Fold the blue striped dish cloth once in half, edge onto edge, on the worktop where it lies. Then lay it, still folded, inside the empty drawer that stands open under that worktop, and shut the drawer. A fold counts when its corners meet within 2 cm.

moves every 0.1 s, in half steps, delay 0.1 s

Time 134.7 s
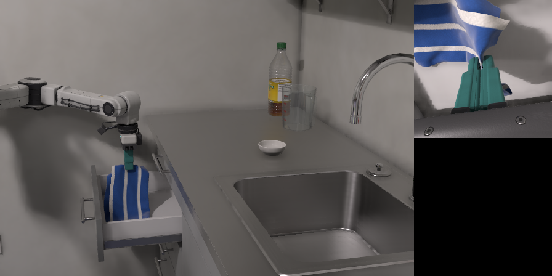C517 R432669719500600500478500597004e347604736

R488560548
R488562545
R490562541
R491558539
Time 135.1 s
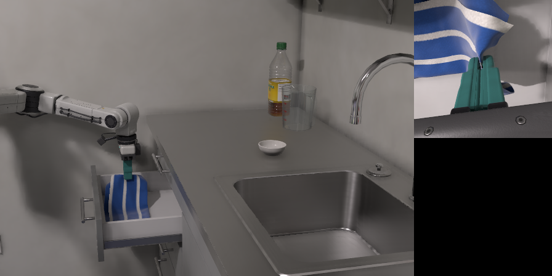C517 R429682729500600500478500598004e344610736

R493550532e493536496
R493542527e492528497
R494538523
R496536521
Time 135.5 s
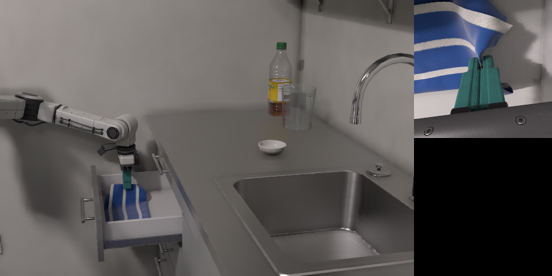C517 R427693736500600500478500597004e343617735

R497536517
R497530514501500499526
R498516510
R499504504500500500500
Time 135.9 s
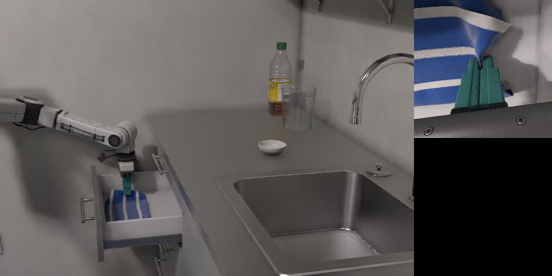C517 R426701740500600500478500598004e343620734

hold
hold
hold
hold
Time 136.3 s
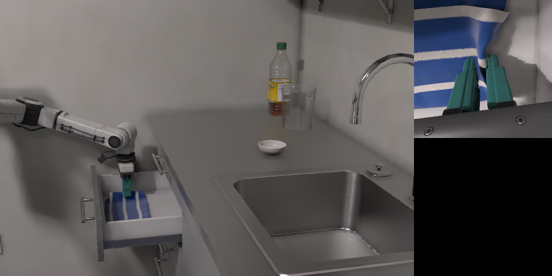C517 R426701741500600500478500598019e343621734

hold
hold
hold
hold
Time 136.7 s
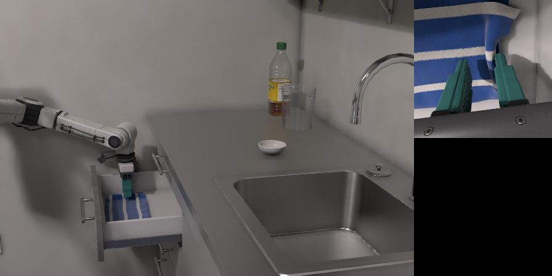C517 R426701741500600500478500598030e343621734

hold
R497488511
R496472521
R491452523
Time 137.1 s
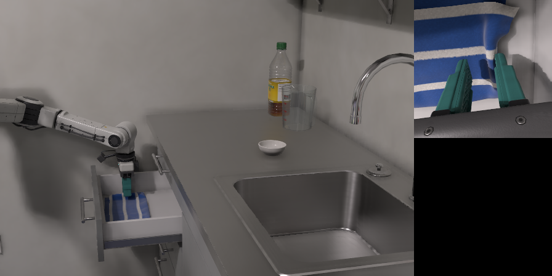C517 R426700742500600500478500598030e343620735

R490438513
R489430500
R490430493
R492442491
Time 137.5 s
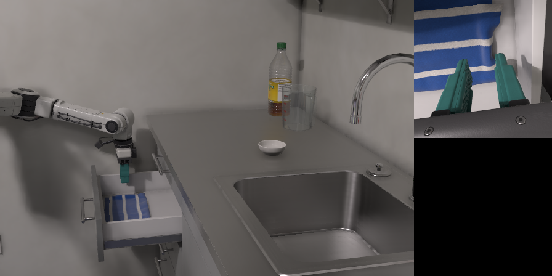C517 R424687744500600500478500598030e339613737

R494460494
R496480496
hold
hold
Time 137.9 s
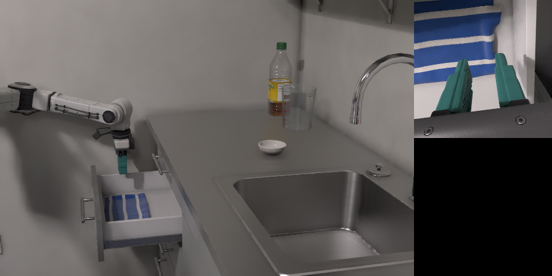C517 R422680743500600500478500598030e337608739

hold
R493510482499500507482
R485520462497500517500e520512492
R477530442494500525500
R472534435493500530500
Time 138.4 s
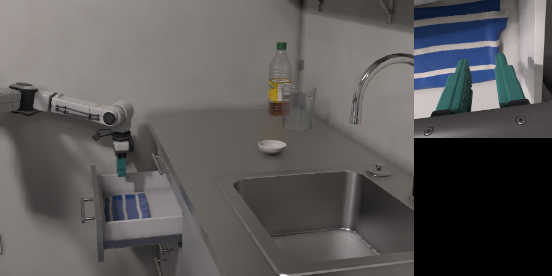C517 R421682739494600499478500598030e339609738

R477528442494500528500
R482520459497500520500
R490510479498500510500
hold
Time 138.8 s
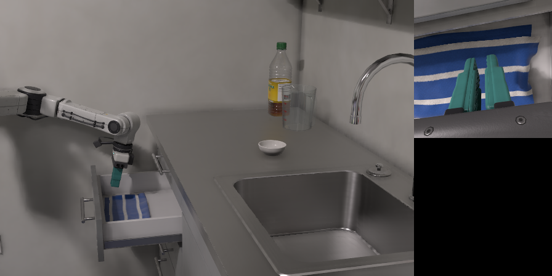C517 R416687727476597495478500597012e346612735

hold
hold
R499512501499500499540
R496526501500500497540
R496534501501500496540
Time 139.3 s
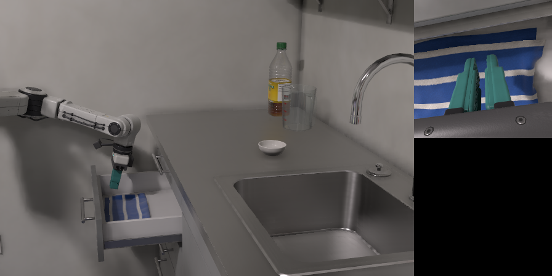C517 R416689727475597494478500598012e347612735

R496534501501500493540
R494536503500500494540
R494536503501500496540
R497532500501500496540
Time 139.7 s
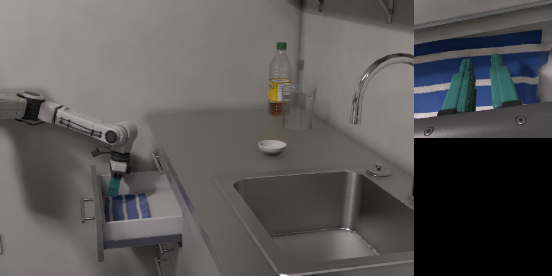C517 R415696727479598495478500598026e344616735

R499526501501500496535
R499516501
hold
hold
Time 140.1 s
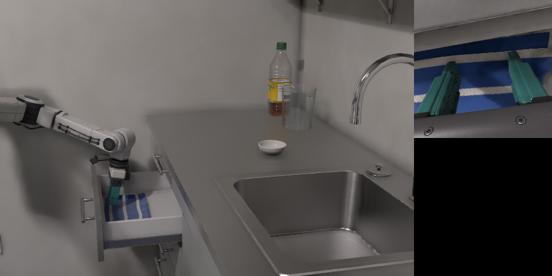C517 R414702727481598496478500598062e343619735

hold
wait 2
R500502500
R500506500
R500508500
